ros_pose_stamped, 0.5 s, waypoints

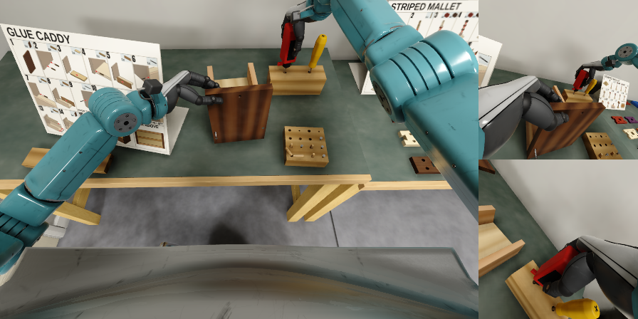R 728 -156 967, 1 0 -100, 96 28 1, 50, tips 15 15 125, 21 79 125, 4 81 125. L 494 52 993, 7 -89 -45, -100 -9 4, 11, tips 16 -34 124, 21 -60 125, 4 -61 124. Base. Head 0 62. Camera 124 0 1365, 47 0 -88, 0 -100 0
right_pose: {position: {x: 0.7283, y: -0.1562, z: 0.9672}, orientation: {x: 0.598, y: 0.801, z: 0.004, w: 0.002}}
right_gripper: {position: 0.0503}
right_thumb: {thumb_x: 0.0151, thumb_y: 0.0146, thumb_z: 0.1246}
right_index: {index_x: 0.0210, index_y: 0.0790, index_z: 0.1251}
right_middle: {middle_x: 0.0043, middle_y: 0.0806, middle_z: 0.1252}
left_pose: {position: {x: 0.4938, y: 0.0518, z: 0.9934}, orientation: {x: 0.636, y: -0.568, z: 0.376, w: 0.363}}
left_gripper: {position: 0.0113}
left_thumb: {thumb_x: 0.0156, thumb_y: -0.0338, thumb_z: 0.1236}
left_index: {index_x: 0.0210, index_y: -0.0596, index_z: 0.1250}
left_middle: {middle_x: 0.0036, middle_y: -0.0606, middle_z: 0.1242}
base: {forward: 0.0000, left: 0.0000, turn_left: 0.000}
head: {pan: 0.000, tilt: 1.084}

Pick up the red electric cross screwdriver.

right_pose: {position: {x: 0.7288, y: -0.1562, z: 0.9591}, orientation: {x: 0.598, y: 0.802, z: 0.003, w: 0.001}}
right_gripper: {position: 0.0479}
right_thumb: {thumb_x: 0.0152, thumb_y: 0.0149, thumb_z: 0.1244}
right_index: {index_x: 0.0209, index_y: 0.0784, index_z: 0.1251}
right_middle: {middle_x: 0.0043, middle_y: 0.0786, middle_z: 0.1252}
left_pose: {position: {x: 0.4947, y: 0.0523, z: 0.9890}, orientation: {x: 0.637, y: -0.568, z: 0.373, w: 0.363}}
left_gripper: {position: 0.0000}
left_thumb: {thumb_x: 0.0199, thumb_y: -0.0762, thumb_z: 0.0995}
left_index: {index_x: 0.0194, index_y: -0.0280, index_z: 0.1081}
left_middle: {middle_x: 0.0046, middle_y: -0.0459, middle_z: 0.1173}
base: {forward: 0.0000, left: 0.0002, turn_left: 0.000}
